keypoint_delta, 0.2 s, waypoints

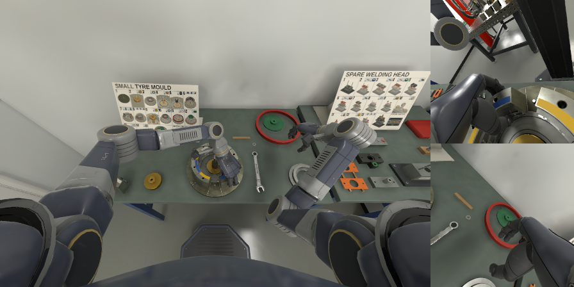R 344 532 364, 0 100 0, -17 0 99, 54, tips 15 12 124, 24 81 126, 6 81 126, -10 40 66, -21 39 60. L 53 643 248, 5 100 -7, -59 8 81, 34, tips 16 -23 124, 25 -71 125, 6 -72 125, -10 -43 56, -22 -42 51. Base. Head 0 56. Camera 704, 0 83 56, 100 0 0

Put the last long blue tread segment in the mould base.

R500500500499500496498500504t499498500i500500500m500500500r500501498l500500500 L499500500495502509507500491t500506500i500494500m500494500r500500500l500500500 B500500500
